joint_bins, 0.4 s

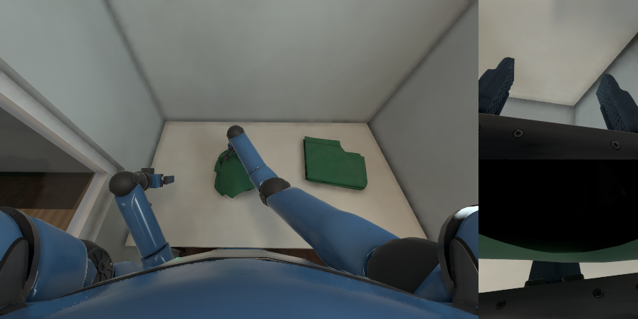R joints -24 37 49 -9 -79 53, 637 -5 20, 19 -9 -98, 46 89 1, 3. L joints 27 -9 132 13 -96 -23, 428 335 145, 50 0 -87, 1 100 0, 94. Torso joints 694. Base. Head 0 57. Camera 99 0 807, 54 0 -84, 0 -100 0

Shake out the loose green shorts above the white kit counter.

131 123 157 120 113 114 13 128 128 129 128 128 128 255 128 128 128 128 128 128
